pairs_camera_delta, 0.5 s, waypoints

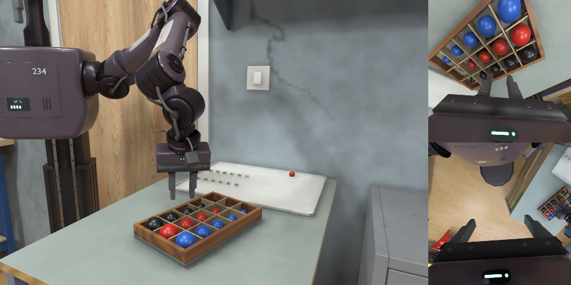R -498 -280 656, -1 98 21, 99 -1 10, 110. L -72 114 673, -7 87 49, -98 3 -19, 32. Base. Camera 336, 1 -98 -21

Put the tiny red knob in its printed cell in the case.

R: position x=-1 y=+0 z=-1 rotation rx=+0.1 ry=+0.0 rz=+0.0 | L: position x=+135 y=-27 z=+136 rotation rx=-0.8 ry=+3.3 rz=+0.2 | base forward=+0 left=+0 turn_left=+0.0
